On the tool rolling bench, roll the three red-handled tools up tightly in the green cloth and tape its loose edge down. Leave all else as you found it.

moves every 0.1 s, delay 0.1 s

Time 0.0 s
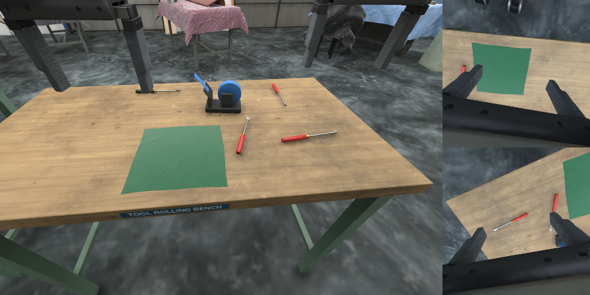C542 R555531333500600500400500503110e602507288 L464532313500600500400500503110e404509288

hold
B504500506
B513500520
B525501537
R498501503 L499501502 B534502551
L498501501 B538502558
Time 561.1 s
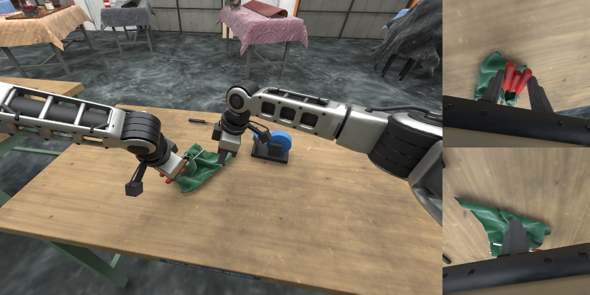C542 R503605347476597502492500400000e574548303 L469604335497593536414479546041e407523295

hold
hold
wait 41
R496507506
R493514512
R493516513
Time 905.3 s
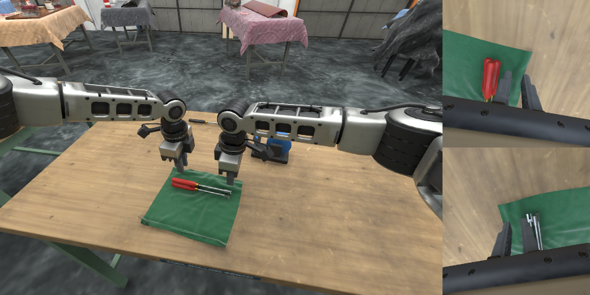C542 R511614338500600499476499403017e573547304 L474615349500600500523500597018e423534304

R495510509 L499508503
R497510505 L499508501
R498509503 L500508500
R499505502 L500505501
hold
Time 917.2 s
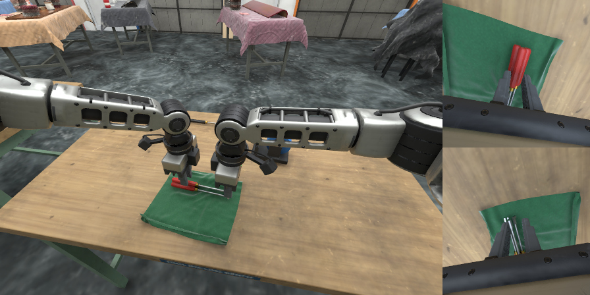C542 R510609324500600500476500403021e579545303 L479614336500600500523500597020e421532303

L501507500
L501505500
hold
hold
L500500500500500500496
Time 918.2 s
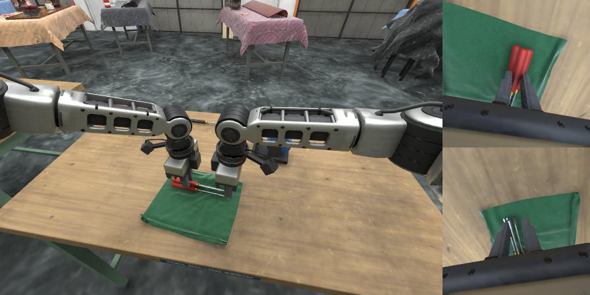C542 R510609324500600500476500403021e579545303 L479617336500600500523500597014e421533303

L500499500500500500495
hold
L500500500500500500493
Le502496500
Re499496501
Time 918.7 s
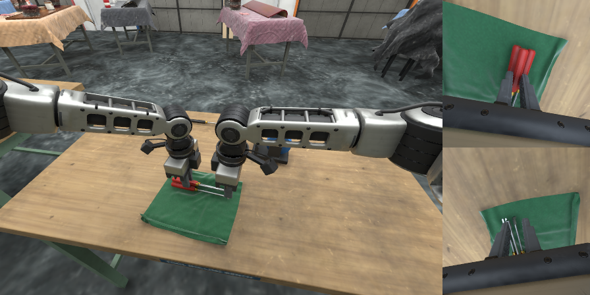C542 R510609324500600500476500403021e579545303 L479617336500600500523500597013e422533304

L500499500
hold
hold
hold
L500498499
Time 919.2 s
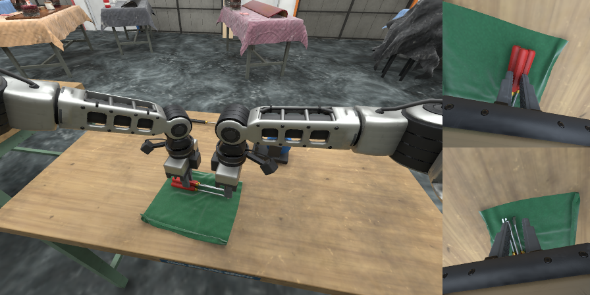C542 R510609324500600500476500403021e579544303 L479617336500600500523500597013e422532304

L500496499
L500496499
L499497497
L498499493
L497500490
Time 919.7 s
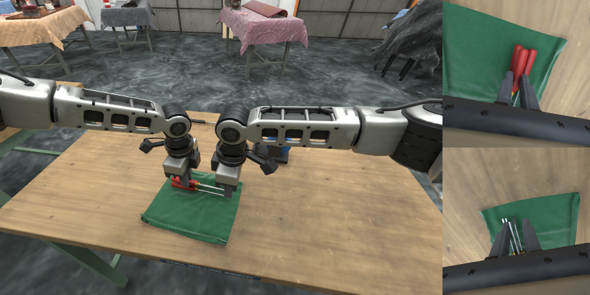C542 R510609324500600500476500403021e579544303 L479615334500600500523500597013e420531303

L496500486
L496499485
L496500487
L497502488
L498503490
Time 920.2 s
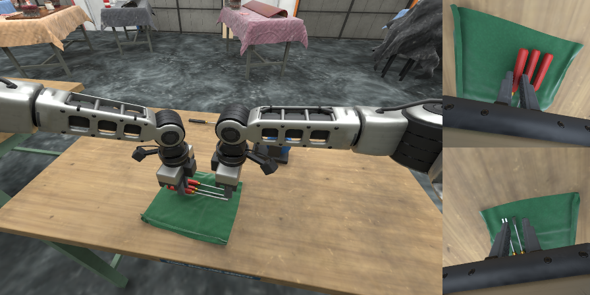C542 R510609324500600500476500403021e579544303 L477615327500600500523500597013e416530301

L498504491
L499504493
L499505496
L499505498
L500505498
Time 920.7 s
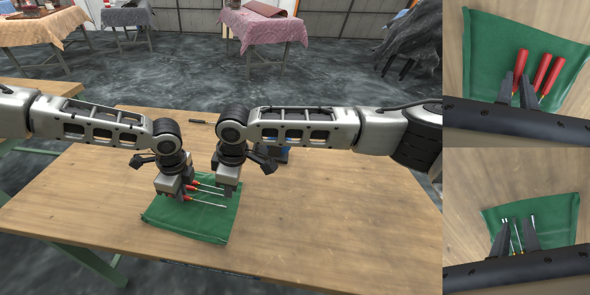C542 R510609324500600500476500403021e579544303 L476618324500600500523500597013e415531301

L500505499
L500504500
hold
L500500500500500500506
hold
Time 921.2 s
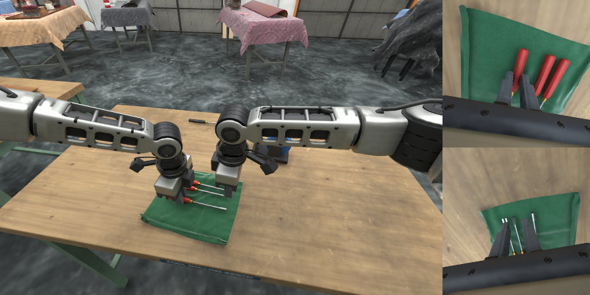C542 R510609324500600500476500403021e579544303 L476620324500600500523500597013e416532301

L500500500500500500514
L500500500500500500507
hold
hold
hold
L500497501
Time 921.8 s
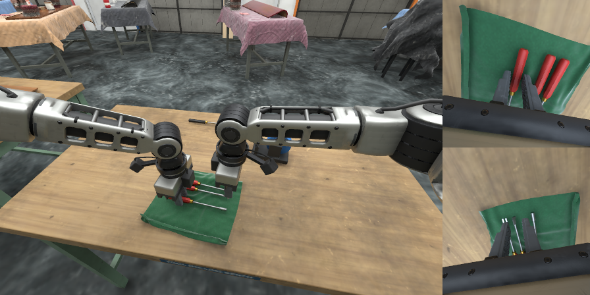C542 R510609324500600500476500403021e579544303 L476620324500600500523500597021e416532301

L500494501
L500492501500500500506
L500492500500500500507
L501495502
L501498504500500500505
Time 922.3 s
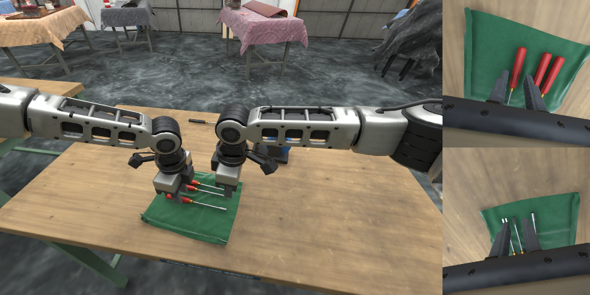C542 R510609324500600500476500403021e579544303 L476616324500600500523500597028e415531301

L501498507
L502498510500500500505
L503499513
L503500515500500500505
L503500518
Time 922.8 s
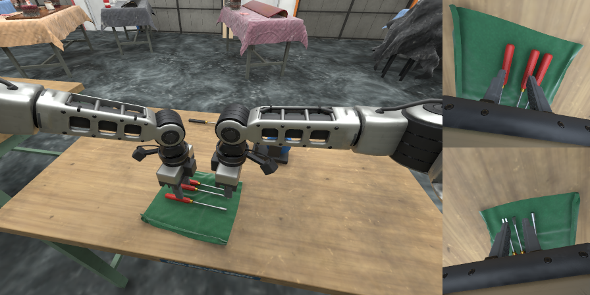C542 R510609324500600500476500403021e579544303 L477615330500600500523500597042e418531302

L503500518
L503500511
hold
L500499500
hold
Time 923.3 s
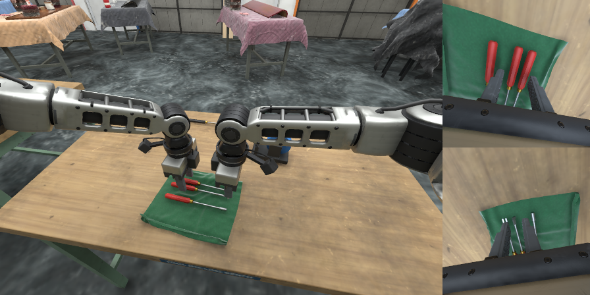C542 R510609324500600500476500403021e579544303 L478615335500600500524500597042e420532303

hold
hold
L501502502500500500504
L502503504
L502504503
L502505502e505500502
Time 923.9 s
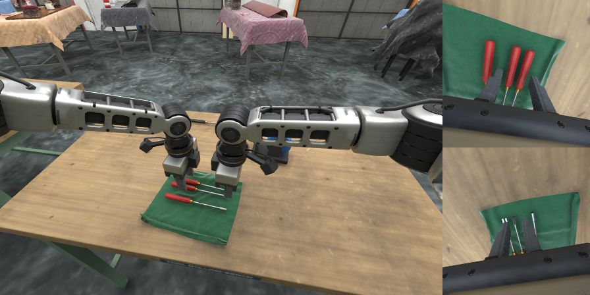C542 R510609324500600500476500403021e579544303 L479616336500600500523500597046e421533303

L501507501
L500508501
L500509500
L500506501500500500503
L500503500
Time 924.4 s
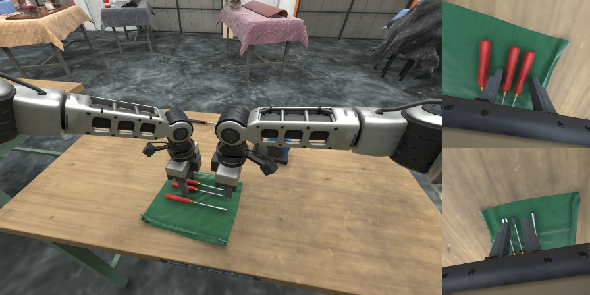C542 R510610324500600500476500403021e579544303 L479621337500600500523500597049e423535304

L500501500500500500495
hold
L500500500500500500496
hold
L500500500500500500497
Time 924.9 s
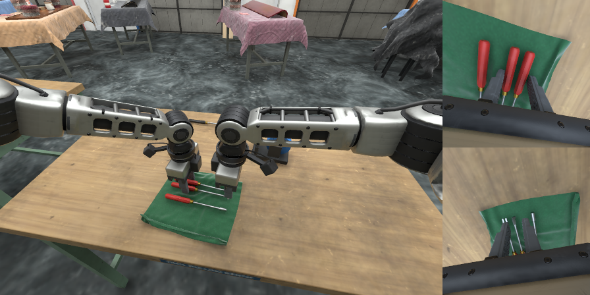C542 R510610324500600500476500403021e579544303 L479621337500600500524500597040e423535304

hold
L500500500500500500496
hold
L500500500500500500496
hold
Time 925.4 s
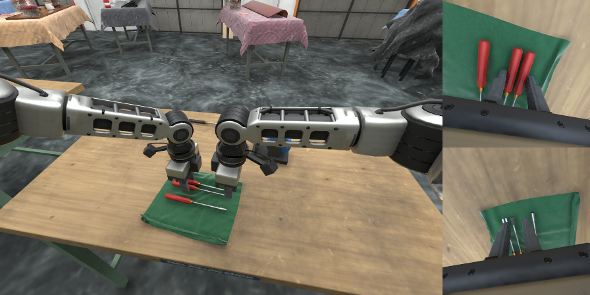C542 R510610324500600500476500403021e579544303 L479621337500600500524500597029e423535304

L500500500500500500496
hold
L500500500500500500490
hold
hold
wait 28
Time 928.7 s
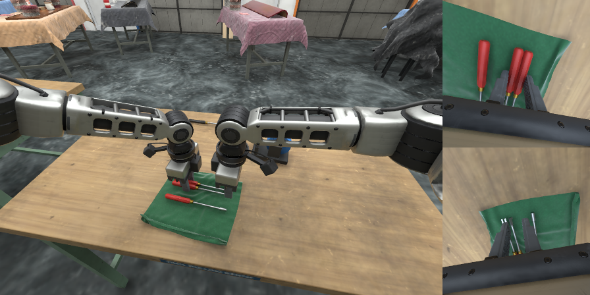C542 R510610324500600500476500403021e579544303 L479621337500600500524500597027e423535304

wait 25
R500500501 L500500500500500500514
R500501503 L500500500500500500504
R499501504
R500501505
R500502505 L500500500500500500504
R500502506
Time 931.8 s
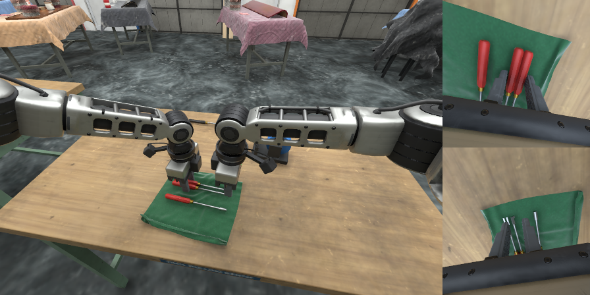C542 R510610326500600500476500403021e578545303 L479621337500600500524500597032e423535304

R499502507 L500496500
R499502507 L500492500
R499503507 L499490500
R499503508 L499490501500500500496
R499504511 L498493504
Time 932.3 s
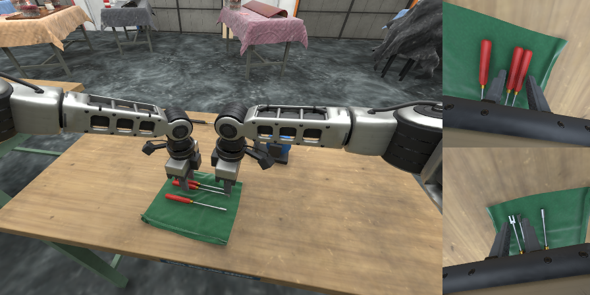C542 R510611330500600500476500403021e576545303 L479617337500600500524500597035e422533304

R499505513500500500503 L496496507500500500497
R498506514 L495498510
R498506514500500500493 L494499513500500500496
R499506512 L495499513
R498506509 L495499512
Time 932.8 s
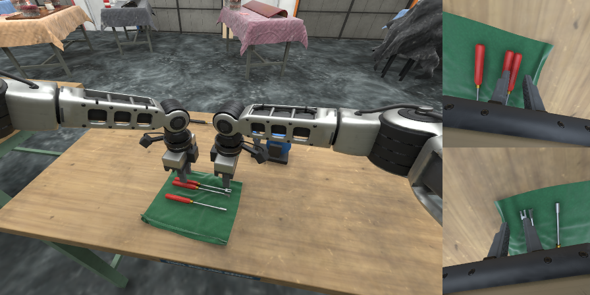C542 R509614337500600500476500403017e571547304 L477616342500600500523500597024e422533304

R499506506 L496501510
R500506503 L497503508500500500496
R500505501 L497504507
R500504501 L497506507
R500503501 L497508506
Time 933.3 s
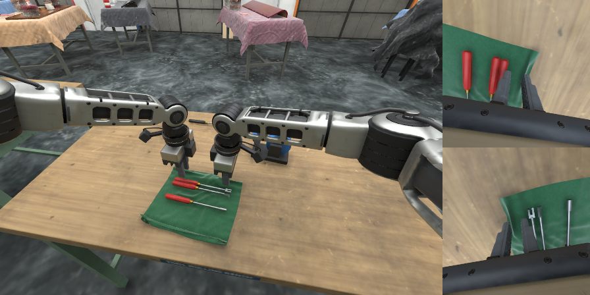C542 R508617339500600500476500403018e570549304 L474617347500600499524501597020e423535304

R500503501 L497508505
L498505504
L500502501501500500503
hold
L500500500500500500495
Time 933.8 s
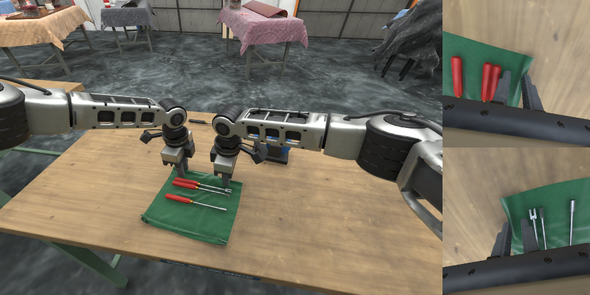C542 R508618339500600500476500403018e569549304 L474620349500600500524500597023e424537304

hold
L500500500
hold
hold
R500502501 L500501501500500500497
R500503502 L500502503
